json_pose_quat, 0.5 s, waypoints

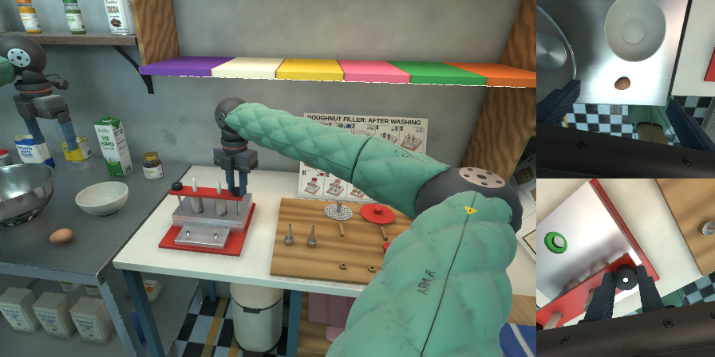R 806 5 143, -1 0 -100, -17 -99 0, 28. L 674 458 270, 0 0 -100, 0 -100 0, 110. Base. Camera 202 -290 551, 83 28 -49, 32 -95 1
{"right": {"position": [0.806, 0.005, 0.143], "rotation": [0.001, 0.996, -0.086, -0.003], "gripper": 0.028}, "left": {"position": [0.674, 0.458, 0.270], "rotation": [0.000, -1.000, 0.000, 0.001], "gripper": 0.110}, "base": [0.000, 0.000, 0.000]}

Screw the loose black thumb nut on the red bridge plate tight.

{"right": {"position": [0.806, 0.005, 0.142], "rotation": [-0.002, 0.989, -0.150, 0.001], "gripper": 0.015}}
